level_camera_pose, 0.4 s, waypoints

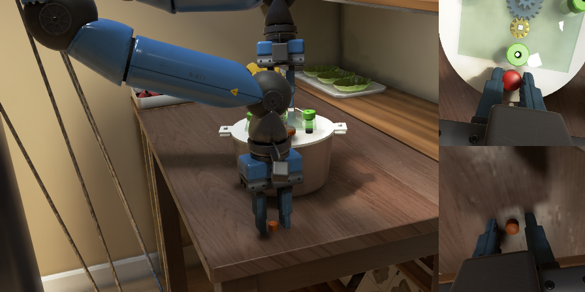R 57 433 748, 0 100 0, 96 0 27, 32. L 106 295 991, -4 95 -30, -99 0 15, 23. Base. Camera 447, -3 36 93, 100 8 0
R514608437500600500596500527032 L527574498496595470401500515023 B500500500

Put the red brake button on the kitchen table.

R515570440500600502600500509000 L527574498496595470401500514000
